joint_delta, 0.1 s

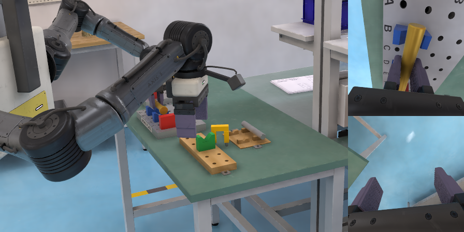R joints 88 28 -64 85 86 -115 56, 576 -160 305, 0 0 -100, 0 -100 0, 94. L joints 53 112 -81 116 91 -61 -49, 241 599 81, 0 0 -100, 81 58 0, 19. Torso joints 281. Base. Camera 846 -1174 699, -27 90 -34, 96 27 -7

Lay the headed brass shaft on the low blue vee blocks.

L500499500497501501498489 B500500500
